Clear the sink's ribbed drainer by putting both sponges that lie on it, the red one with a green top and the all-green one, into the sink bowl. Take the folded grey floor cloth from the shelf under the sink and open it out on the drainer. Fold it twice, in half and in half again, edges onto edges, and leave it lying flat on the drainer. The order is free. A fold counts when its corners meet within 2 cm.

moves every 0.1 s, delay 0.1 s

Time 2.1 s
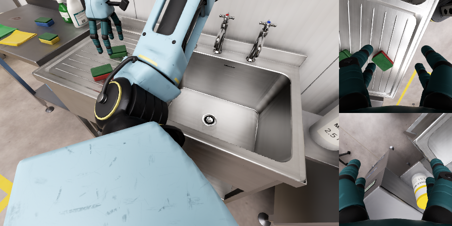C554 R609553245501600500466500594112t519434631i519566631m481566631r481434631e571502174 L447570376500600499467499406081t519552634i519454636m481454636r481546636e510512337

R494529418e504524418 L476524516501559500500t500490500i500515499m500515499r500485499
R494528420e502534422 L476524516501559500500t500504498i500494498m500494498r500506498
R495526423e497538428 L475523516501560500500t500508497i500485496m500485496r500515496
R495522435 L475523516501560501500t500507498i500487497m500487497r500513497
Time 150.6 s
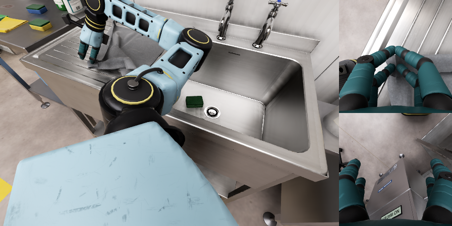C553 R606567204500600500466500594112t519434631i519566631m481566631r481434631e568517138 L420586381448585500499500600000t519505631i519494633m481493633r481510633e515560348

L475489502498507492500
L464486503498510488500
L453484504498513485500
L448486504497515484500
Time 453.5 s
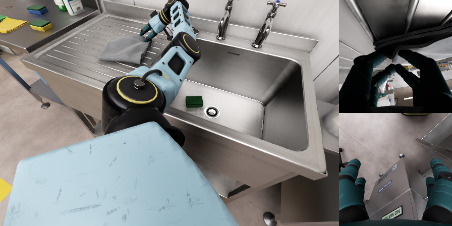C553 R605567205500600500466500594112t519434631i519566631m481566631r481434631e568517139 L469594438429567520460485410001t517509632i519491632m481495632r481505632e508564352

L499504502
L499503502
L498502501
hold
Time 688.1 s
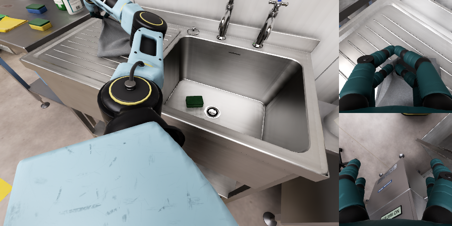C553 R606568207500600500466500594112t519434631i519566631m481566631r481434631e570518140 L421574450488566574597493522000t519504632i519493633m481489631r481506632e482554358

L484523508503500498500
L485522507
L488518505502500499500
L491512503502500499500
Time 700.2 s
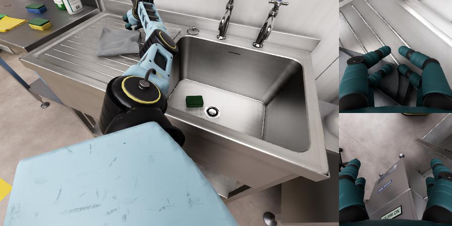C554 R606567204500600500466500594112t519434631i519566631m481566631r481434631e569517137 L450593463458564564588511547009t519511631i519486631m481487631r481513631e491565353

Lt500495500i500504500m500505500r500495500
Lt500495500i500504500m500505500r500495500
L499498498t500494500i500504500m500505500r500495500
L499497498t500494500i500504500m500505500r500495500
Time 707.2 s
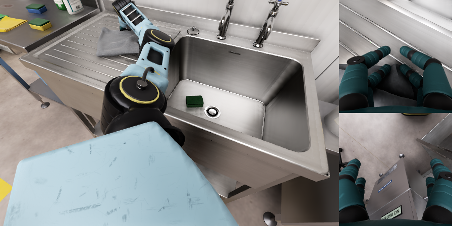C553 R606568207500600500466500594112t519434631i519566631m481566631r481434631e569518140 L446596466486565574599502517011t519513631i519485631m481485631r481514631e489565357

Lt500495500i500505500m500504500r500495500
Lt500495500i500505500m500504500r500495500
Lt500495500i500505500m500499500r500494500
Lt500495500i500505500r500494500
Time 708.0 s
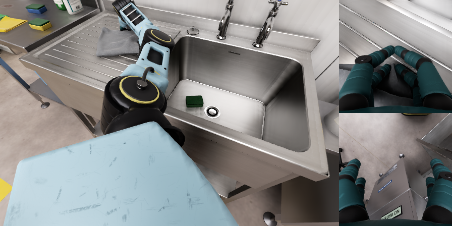C553 R605566205500600500466500594112t519434631i519566631m481566631r481434631e568517138 L447594464486565574599502517000t519504633i519492633m481484631r481506632e489563355

L499492499t500491496i500514494m500512497r500489495
L500489499499499500500t500487493i500521489m500519493r500482490
L500488499t500484491i500524486m500523490r500478487
L500490499
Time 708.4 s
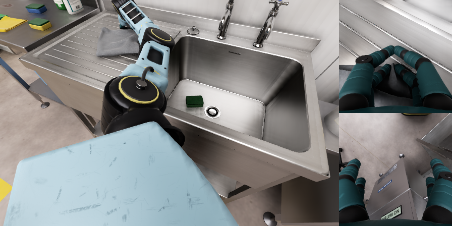C554 R606567204500600500466500594112t519434631i519566631m481566631r481434631e569517137 L446592463486566574598502518000t519503632i519493633m481486631r481505632e489563354

L499492499t500485492i500524487r500479488
hold
hold
hold
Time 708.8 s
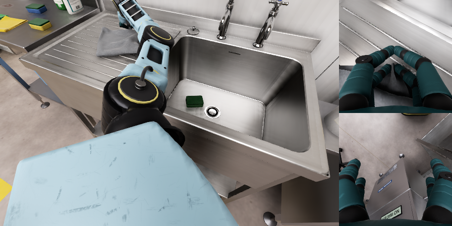C553 R606568207500600500466500594112t519434631i519566631m481566631r481434631e569518140 L446591466485566573598502518000t519503632i519493633m481486631r481505632e488563358

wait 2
L500498498
L501497498
L502494497
L503492497501501500500
L505491496
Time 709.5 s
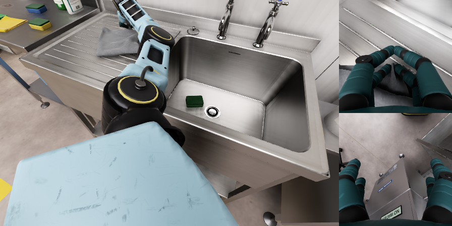C553 R606568207500600500466500594112t519434631i519566631m481566631r481434631e569518140 L447590466485566573598502518000t519503632i519493633m481486631r481505632e489563357

L507491495
L509494495501502499500
L510498494e510508497
L510501495501502499500e510507497
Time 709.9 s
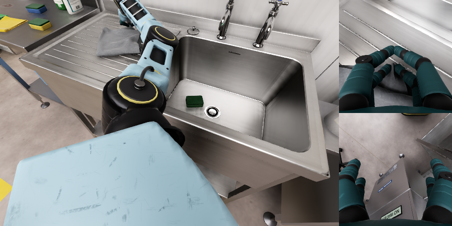C553 R606568207500600500466500594112t519434631i519566631m481566631r481434631e569518140 L449588465487566574599502516000t519503632i519493633m481486631r481505632e493563357

L509503495500502500500e509506497
L508502496500502500500e507504498
L505501497
L503500497
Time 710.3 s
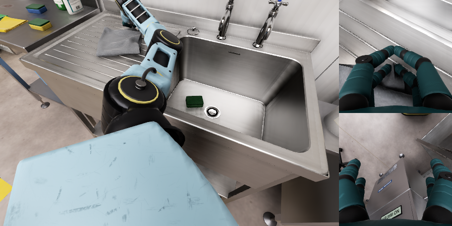C553 R606568207500600500466500594112t519434631i519566631m481566631r481434631e569518140 L452589464488565575599501514000t519503632i519493633m481486631r481505632e495565356

L501500498
hold
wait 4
L503499499
L506499500m500521491
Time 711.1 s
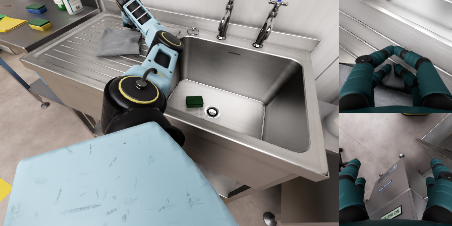C553 R606569207500600500466500594112t519434631i519566631m481566631r481434631e569518140 L452590463489565575599501514000t519503632i519493633m481486631r481505632e495566356

L506499500t500493496i500515492m500514494r500488493
Lt500509499i500498497m500501498r500505498
Lt500519499i500486498m500492499r500517499
Lt500518499i500484499m500490500r500518499
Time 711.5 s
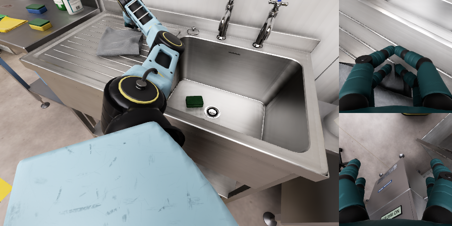C554 R606568204500600500466500594112t519434631i519566631m481566631r481434631e569518137 L454589460489565575599501514000t519508631i519492631m481486630r481508631e496565353

Lt500512500m500490501r500515500
Lm500495501r500506500
hold
hold
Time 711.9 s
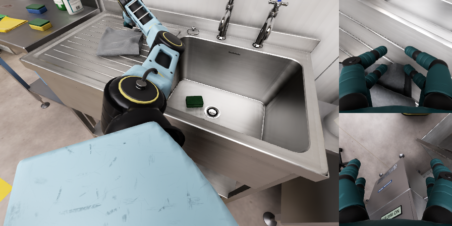C553 R606569207500600500466500594112t519434631i519566631m481566631r481434631e569518140 L454590464489565575599501514029t519523631i519477631m481476631r481524631e496566356

L500497498m500501500
L500494498
L500488497
L500484497500500501500t500503500i500497500m500497500r500503500
L500481495
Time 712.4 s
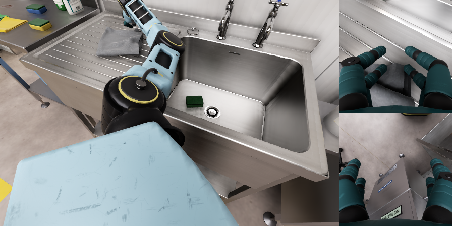C554 R606568204500600500466500594112t519434631i519566631m481566631r481434631e569518137 L455587460489565575599501514030t519523631i519477631m481477631r481524631e497564353

L501482492499500500500t500506500i500494500m500494500r500506500
L502484490t500506500i500493500m500493500r500506500
L502486488499501499500t500505500r500505500
L503487487499501499500t500508500i500491500m500492500r500508500
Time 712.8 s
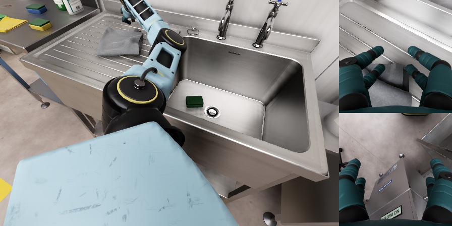C553 R606569207500600500466500594112t519434631i519566631m481566631r481434631e569518140 L455583461488566574599502514043t519530631i519471631m481471631r481529631e499564356

L502488486498500499500t500505500i500494500m500494500r500506500
L502489487t500511500i500489500m500489500r500511500
L502490488498500499500t500508500r500509500
L502492490
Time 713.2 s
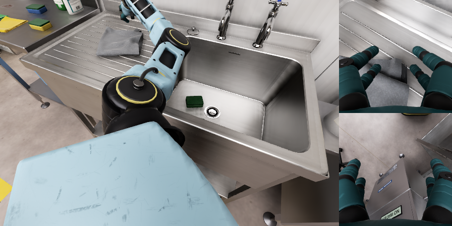C553 R606569207500600500466500594112t519434631i519566631m481566631r481434631e569518140 L456580458489567573599501514061t519539631i519461631m481462631r481538631e501564355

L501493492
hold
hold
hold
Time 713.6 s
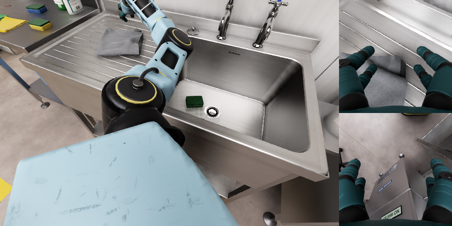C553 R606569207500600500466500594112t519434631i519566631m481566631r481434631e569518140 L456578455490568573599501514069t519543631i519458631m481458631r481543631e502563355

hold
L499500500t500497500i500504500m500503500r500496500
L499502502t500493500i500510500m500509500r500490500
L498505505501500499500t500495500i500505500m500505500r500495500
L498508509t500495500i500505500m500505500r500495500
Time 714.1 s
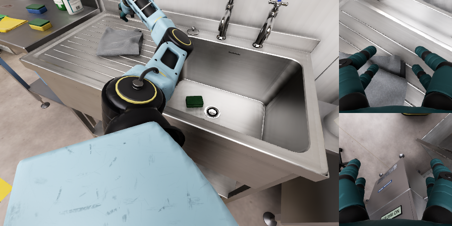C553 R606569207500600500466500594112t519434631i519566631m481566631r481434631e569518140 L456579456490568573599500513057t519538631i519464631m481463631r481537631e502563355

L497510511t500495500i500505500m500505500r500495500
L497511513502501500500t500489500i500510500m500511500r500489500
L497511513t500497500i500505500m500505500r500495500
L497511514t500493499i500511498m500511498r500489498
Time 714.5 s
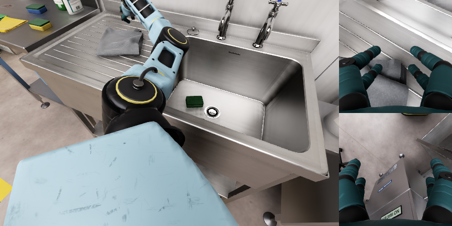C553 R606569207500600500466500594112t519434631i519566631m481566631r481434631e569518140 L455582461491567573599500513043t519529631i519470631m481470631r481529631e498563356

L497512512502500500500t500495500i500505500m500506500r500495500
L498513510i500504500m500505500r500495500
L498512507t500496501i500503501m500503501r500497501
L499511504t500498500i500503500m500504500r500497500
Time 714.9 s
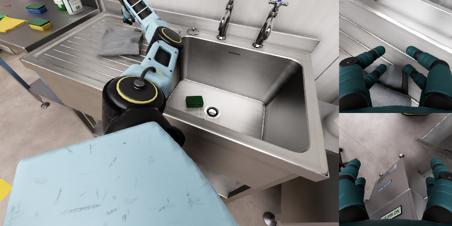C553 R606569207500600500466500594112t519434631i519566631m481566631r481434631e569518140 L455586464491566574599500513032t519524631i519476631m481477631r481523631e495564357

L499510502t500493498i500511497m500512497r500489497
L499510501t500497499i500503499m500504499r500496499
L499511500t500500501i500499501m500498501r500501501
L499511500t500502501m500495501
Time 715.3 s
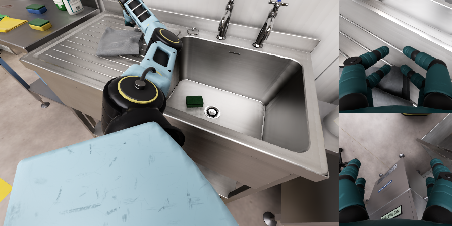C554 R606568204500600500466500594112t519434631i519566631m481566631r481434631e569518137 L455589462491566575599500513023t519520631i519481630m481482630r481518630e494564353

L499510500
L500509499r500502500
L499507499
L500505499
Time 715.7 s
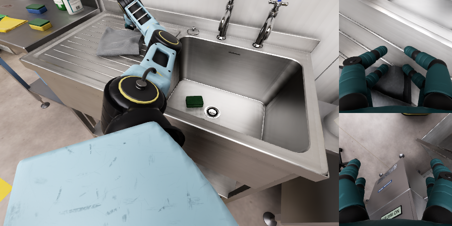C554 R606568204500600500466500594112t519434631i519566631m481566631r481434631e569518137 L455593462491566575599500513026t519522631i519479631m481479631r481521631e494565353

hold
hold
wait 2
L499500497
L499500496t500495500i500505500m500504500r500495500
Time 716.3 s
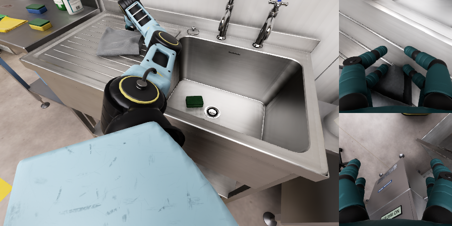C553 R606569207500600500466500594112t519434631i519566631m481566631r481434631e569518140 L455594466491566575599500513026t519522631i519479631m481479631r481522631e494566356

hold
Lt500495500i500505500m500504500
Lt500495500i500505500m500504500r500495500
Lt500495500i500505500m500505500r500495500
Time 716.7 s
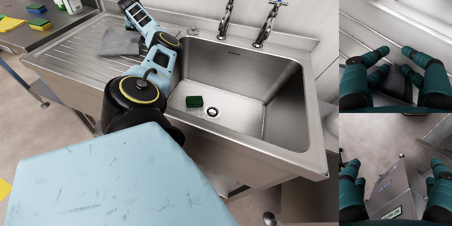C553 R606569207500600500466500594112t519434631i519566631m481566631r481434631e569518140 L455595465491566575599500513016t519516631i519484631m481482631r481517631e494566356

Lt500495500i500505500r500495500
Lt500495500i500505500m500505500r500495500
Lt500495500i500505500m500505500r500495500
Lt500495500i500505500m500505500r500495500
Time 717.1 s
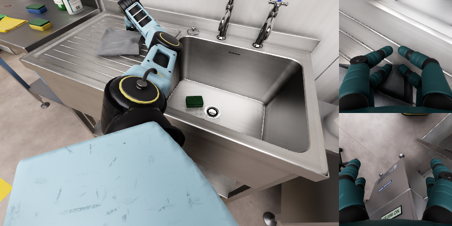C553 R606569207500600500466500594112t519434631i519566631m481566631r481434631e569518140 L455595465491566575599500513004t519510631i519489631m481487631r481511631e494566356

Lt500495500i500505500m500505500r500495500
Lt500495500i500505500m500506500r500494500
L500498498t500494500i500506500m500507500r500493500
L500496498i500507499m500508499r500492499
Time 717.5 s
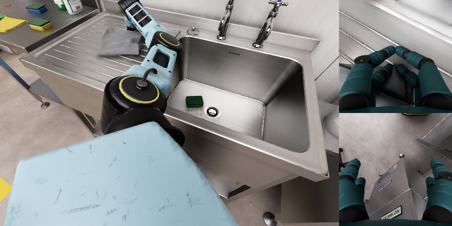C553 R606569207500600500466500594112t519434631i519566631m481566631r481434631e569518140 L455595465491566575599500513000t519506632i519492632m481489633r481509633e494566356

L500492497t500497499i500505498m500506498r500494498
L500489496501501500500t500492497i500512495m500513495r500487495
L500486496t500488494i500518491m500519491r500481491
L500485495t500483491i500525486m500526486r500474486
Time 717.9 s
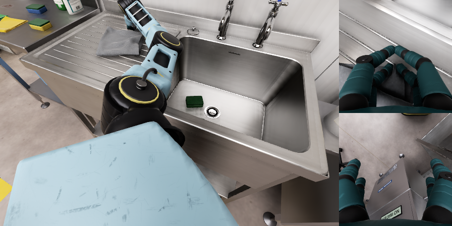C554 R606568204500600500466500594112t519434631i519566631m481566631r481434631e569518137 L455592461491566575599500512000t519504633i519493633m481490633r481508633e496565353

L500484495
L500485495
L500488496
L499491497
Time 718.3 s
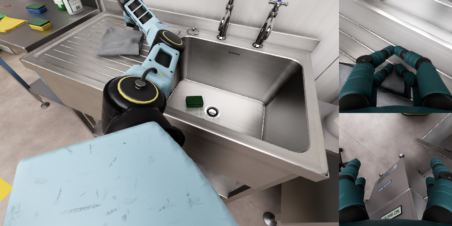C553 R606569207500600500466500594112t519434631i519566631m481566631r481434631e569518140 L455588463491565575599500512000t519503632i519493633m481490633r481508633e497565356

hold
hold
hold
hold
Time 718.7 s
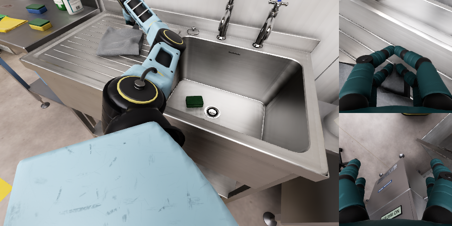C553 R606569207500600500466500594112t519434631i519566631m481566631r481434631e569518140 L455587463491565575599500512000t519503632i519493633m481490633r481508633e497564356

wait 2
L500499497
L500499496
L501500493
L502501490
L502504490
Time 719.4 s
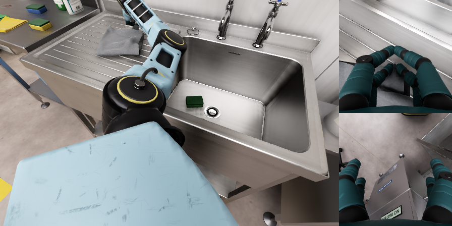C554 R606568204500600500466500594112t519434631i519566631m481566631r481434631e569518137 L456586458491565575599500512000t519503632i519493633m481490633r481508633e499564352

L501506492
L501508496499500501500
L500509498
L500508499
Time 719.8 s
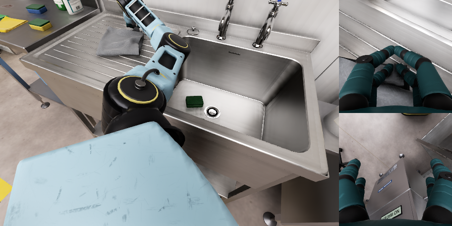C553 R605567204500600500466500594112t519434631i519566631m481566631r481434631e568517137 L457588458491566575599500511000t519503632i519493633m481490633r481508633e501565352

L500505499
L500502499
hold
hold
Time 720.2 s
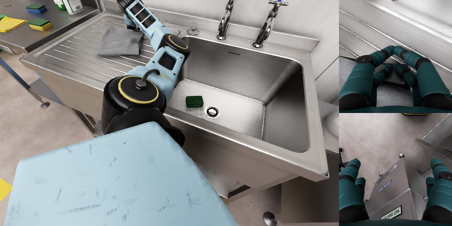C554 R606568204500600500466500594112t519434631i519566631m481566631r481434631e569518137 L456590457491566575599501512000t519503632i519493633m481490633r481508633e501567351

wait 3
Lt500487493i500521488m500522488r500478488
Lt500499497i500508494m500510494r500491494
Lt500512499i500493498m500495498r500507498
Lt500516499i500487499m500490498r500512498
Lt500513500m500489499r500513499
Lr500508499
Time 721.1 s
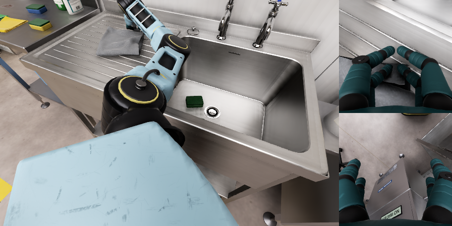C553 R606569207500600500466500594112t519434631i519566631m481566631r481434631e569518140 L456591460491566575599501512014t519516631i519486631m481484631r481515631e500567355

Lm500497500r500503500
hold
L499498499t500502500i500498500m500499500r500501500
L500496499
L500492499t500501500
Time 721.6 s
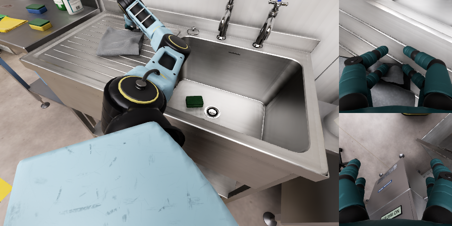C553 R606569207500600500466500594112t519434631i519566631m481566631r481434631e569518140 L456591460491566575599501512025t519521631i519480631m481479631r481521631e500567355

L500487498501500499500
L499483497
L500480495
L500481493t500505500i500494500m500495500r500505500
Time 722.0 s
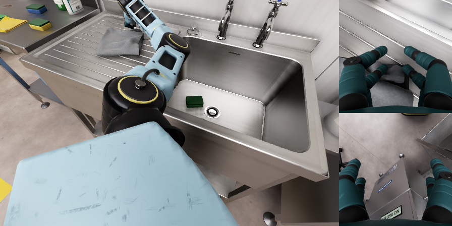C554 R606568204500600500466500594112t519434631i519566631m481566631r481434631e569518137 L456587457491566575599500512026t519521631i519479631m481478631r481521631e501565352

L501483492499499500500
L502487491498500500500t500509500i500490500m500491500r500510500
L503488489
L503490488498500499500t500510500i500490500m500490500r500510500
